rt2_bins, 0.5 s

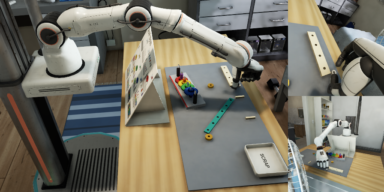R 859 15 18, -1 6 -100, 70 71 4, 13, tips 24 42 154, 25 91 156, 9 61 105, -14 57 93, -30 55 85. Base. Camera 427 -1044 842, -2 78 -63, 100 -3 -7

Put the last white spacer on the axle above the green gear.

0 128 128 118 127 128 131 247 128 131 128 129 121 128 128 128 128 128 128 128 128 128 128 128 128 128
